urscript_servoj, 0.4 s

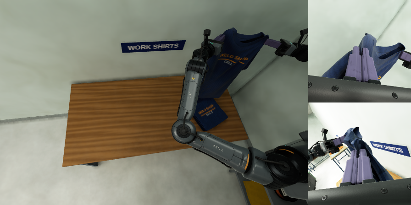R joints 62 59 -49 114 -21 2 -76, 593 -116 762, 59 80 1, 76 -56 -34, 3. L joints 74 50 -59 90 -22 21 -81, 674 124 760, 50 -87 0, -81 -47 35, 4. Torso joints 691. Base. Camera 171 699 1271, 40 -20 -89, -29 -95 8
servoj([1.0905, 1.0268, -0.8513, 1.9918, -0.3660, 0.0402, -1.3243]) # right
rq_move(246) # right
servoj([1.2934, 0.8729, -1.0361, 1.5769, -0.3907, 0.3606, -1.4066]) # left
rq_move(243) # left
set_torso([0.691])
set_base([0.000, 0.000, 0.0000])

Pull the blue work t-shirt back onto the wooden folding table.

servoj([1.0900, 1.0264, -0.8514, 1.9925, -0.3649, 0.0383, -1.3249]) # right
rq_move(255) # right
rq_move(239) # left
set_base([-0.011, 0.085, -0.1128])
